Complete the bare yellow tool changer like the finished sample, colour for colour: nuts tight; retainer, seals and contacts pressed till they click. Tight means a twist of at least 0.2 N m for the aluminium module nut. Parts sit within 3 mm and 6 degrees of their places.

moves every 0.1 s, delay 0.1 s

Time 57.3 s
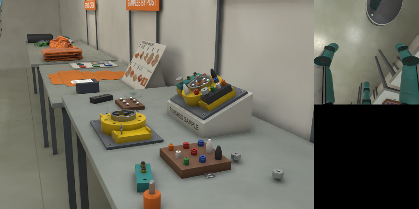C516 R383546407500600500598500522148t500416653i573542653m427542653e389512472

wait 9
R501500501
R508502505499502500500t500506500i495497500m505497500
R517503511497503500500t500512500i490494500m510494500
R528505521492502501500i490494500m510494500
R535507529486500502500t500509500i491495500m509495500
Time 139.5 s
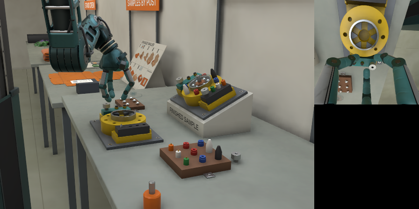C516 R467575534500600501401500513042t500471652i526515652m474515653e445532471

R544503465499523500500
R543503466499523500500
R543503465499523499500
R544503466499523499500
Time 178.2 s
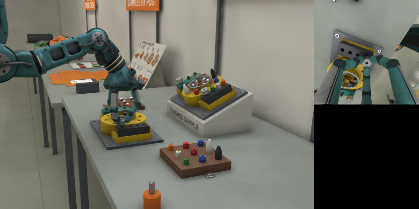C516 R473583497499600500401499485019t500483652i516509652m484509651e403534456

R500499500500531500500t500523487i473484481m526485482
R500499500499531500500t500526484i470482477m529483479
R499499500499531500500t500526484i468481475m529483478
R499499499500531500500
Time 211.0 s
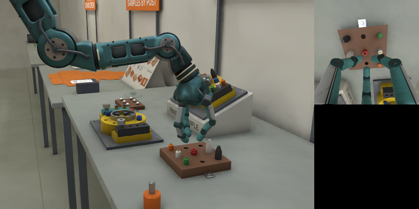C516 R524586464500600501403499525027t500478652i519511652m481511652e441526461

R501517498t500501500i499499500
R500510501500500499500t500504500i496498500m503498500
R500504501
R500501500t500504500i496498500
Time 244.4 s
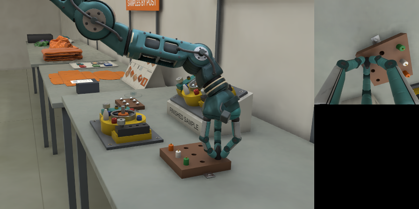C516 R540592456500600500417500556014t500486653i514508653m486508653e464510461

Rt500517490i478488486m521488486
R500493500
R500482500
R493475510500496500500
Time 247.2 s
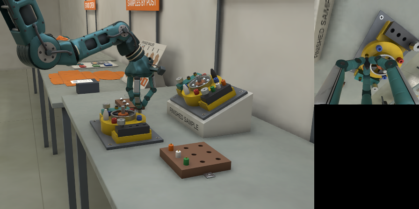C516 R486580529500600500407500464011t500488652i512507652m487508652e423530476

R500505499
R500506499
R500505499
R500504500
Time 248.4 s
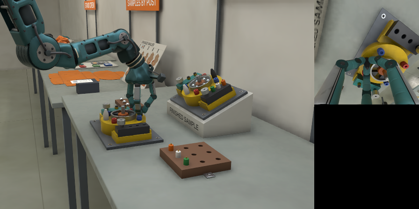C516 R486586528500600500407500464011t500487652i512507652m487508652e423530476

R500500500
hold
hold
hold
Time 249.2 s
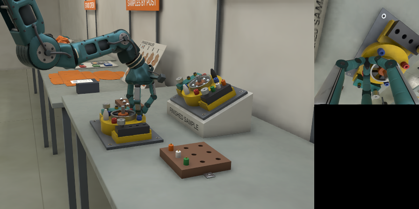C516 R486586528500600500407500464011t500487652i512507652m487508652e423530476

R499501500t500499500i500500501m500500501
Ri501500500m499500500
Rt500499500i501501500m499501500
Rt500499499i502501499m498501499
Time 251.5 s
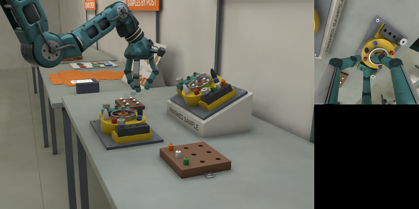C516 R486564528500600500407500464031t500476652i521512653m479512653e425529478

hold
hold
B500500505
B500500517
B500500534
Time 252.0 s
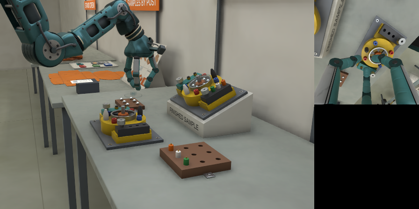C516 R486563529500600500407500464031t500476652i521512653m479512653e426529479

R499499501 B500500549
B500500560
B500500567
R499500501 B500500569
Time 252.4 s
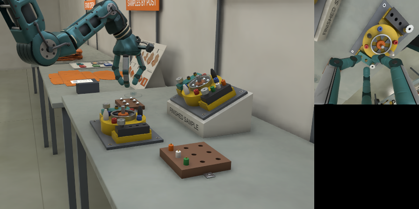C516 R473563540500600500413500452031t500476652i521512653m479512653e420529482

B500500567
B500500559
B500500547
R501500499 B500500533
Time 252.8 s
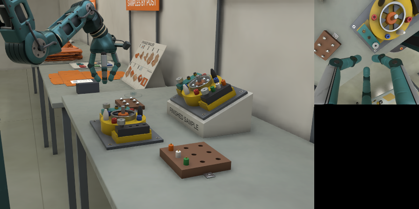C516 R451563554500600500424500435031t500476652i521512653m479512653e411529487

B500500516
R502500499 B504500504
B514500498
B527500498
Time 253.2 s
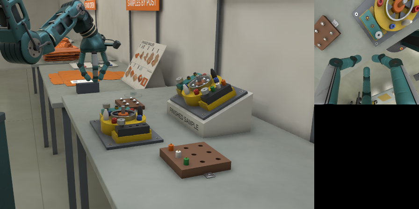C516 R444563557500600500428500430031t500476652i521512653m479512653e408529488

B538500499
B548500500
B556500500
B562500499
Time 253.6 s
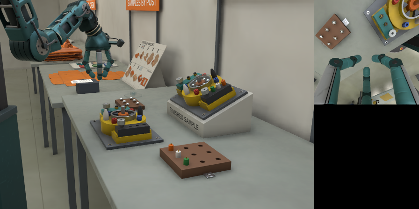C516 R446563572500600500428500431031t500476652i521512653m479512653e410529503

B564500499
B564500500
B561500500
B555500500
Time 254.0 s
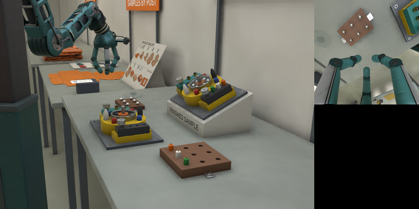C516 R449563600500600500428500431031t500476652i521512653m479512653e413529530

B547500500
B537500500
B526500500
B513500500
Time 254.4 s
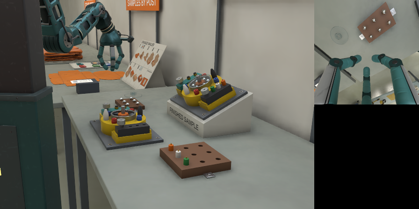C516 R452564622500600500428500431031t500476652i521512653m479512653e415529551

B504500495
B500500483
B499500467
R501500500 B499500452
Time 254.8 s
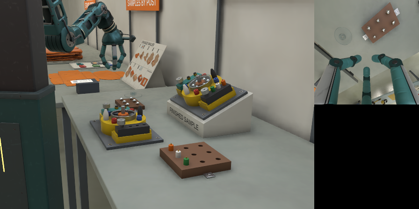C516 R454563623500600500426500432031t500476652i521512653m479512653e416529555

R502501501 B500500440
B501500433
B500500431
R500500499 B500500433
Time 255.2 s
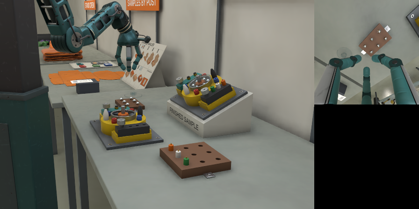C516 R473563612500600500416500446031t500476652i521512653m479512653e424529551

B500500440
B500500451
B500500465
B500500481
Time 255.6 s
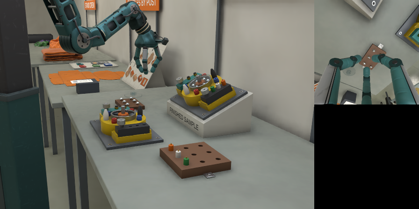C516 R491563597500600500408500462031t500476652i521512653m479512653e432529546

R499500502
hold
hold
hold
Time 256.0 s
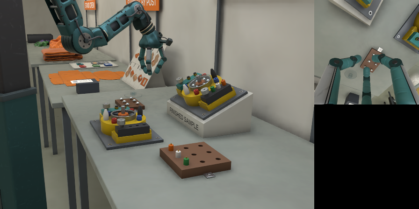C516 R494563594500600500406500465031t500476652i521512653m479512653e433529545

hold
hold
R502501490500503500500i498499499m502499499
R503502478500507500500t500504498i493496497m507496497
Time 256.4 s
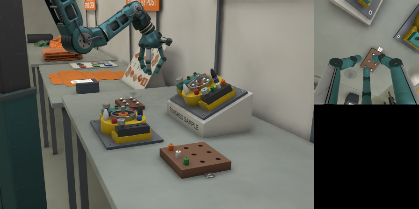C516 R494563595500600500406500465031t500476652i521512653m479512653e433529545

R505503463500511500500t500502500i498499500m502499500
R508503452500514500500t500503500i496498499m504498499
R509504445500516500500t500507498i491495496m509495496
R509505443500517500500t500499500i500500501m500500501
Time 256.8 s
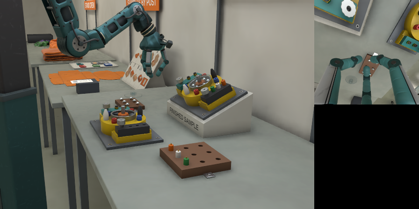C516 R497564580500600500402500479024t500479652i517510652m483510652e431531539

R510505443499518500500t500499501i503502502m497502502
R511504443499518500500t500496502
R510504444499517500500
R510504443499517500500
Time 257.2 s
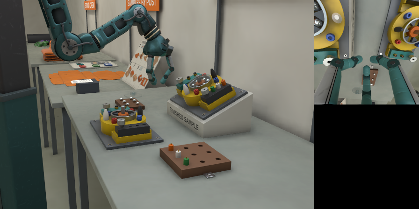C516 R501566555500600501400500506023t500479652i517510652m483510652e427533531

R510504443499518500500
R510504443499518500500
R510505443499517500500
R509505443499517500500
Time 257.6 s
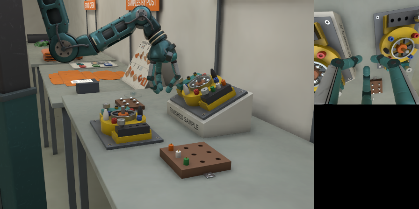C516 R505568530500600501405499532025t500479652i518510653m482510653e427533526

R509505443499518500500
R510504443499518500500
R510504443499517499500
R510505443499517499500
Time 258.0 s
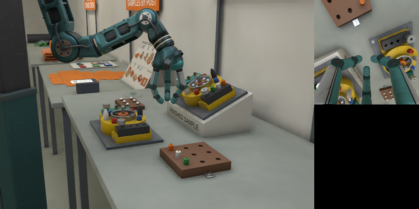C516 R509570505499600501417499556025t500479652i518510653m482510653e432532522

R510505443499518500500
R510503442499518500500
R510503442499517500500
R510505443498517500500
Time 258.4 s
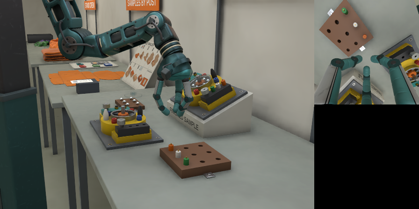C516 R513572480500600501435499576025t500479652i518510653m482510653e441529514

R509507446499517500500
R508509450499516500500
R507513459499513500500
R506516471499509499500
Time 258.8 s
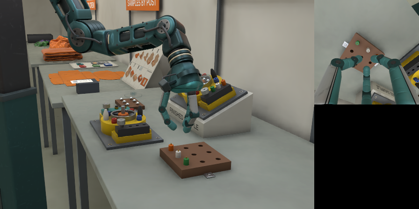C516 R517576456499600501456499590025t500479652i518510653m482510653e451522503

R504517484499505499500
R501515494
R500509499
R500502501499500500500
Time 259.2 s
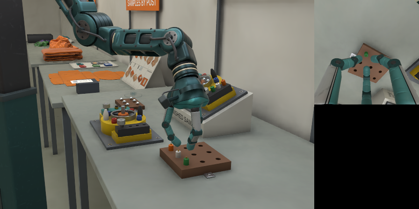C516 R518583448500600501464499593025t500479652i518510653m482510653e456517497

hold
hold
hold
R501507501
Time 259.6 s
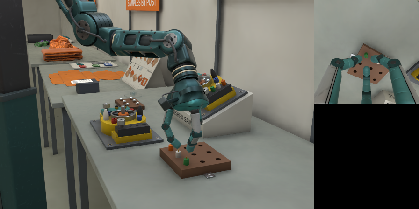C516 R518583448500600500464500593025t500479652i518510653m482510653e456517498

R501514501
R501518501
R501518500
R500515500
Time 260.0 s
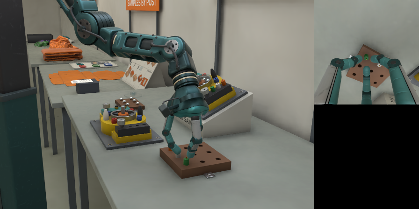C516 R518588448500600500464500593025t500479652i518510653m482510653e457516497

R500510500t500503500i497498500m503498500
R500505500t500505500i495497500m505497500
R500502500
Rt500505500i495497500m505497500
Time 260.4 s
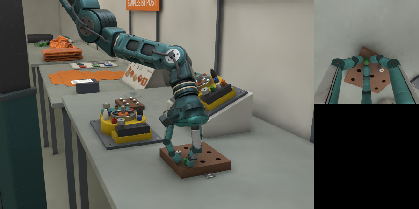C516 R519593448500600500464500593021t500481652i516509653m484509653e458515496

Rt500505500i495497500m505497500
Rt500505500i495497500m505497500
Rt500500499i499499500m505497500
Rt500504498i494496497m506497497
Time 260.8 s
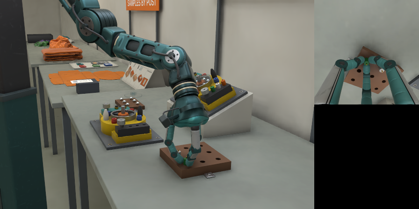C516 R519593448500600500464500593011t500486653i512507654m489507653e458515496

Rt500510495i486492492m512493492
Rt500512494i484491490m514492490
Rt500511495
hold
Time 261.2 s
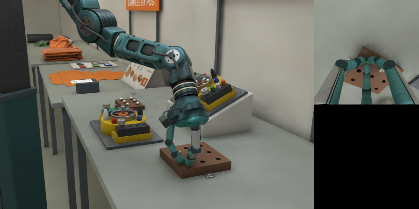C516 R519593448500600500464500593008t500486652i511506653m490506653e458515496

hold
R500490500i486491491
R498479503500501500500
R489474516500504500500
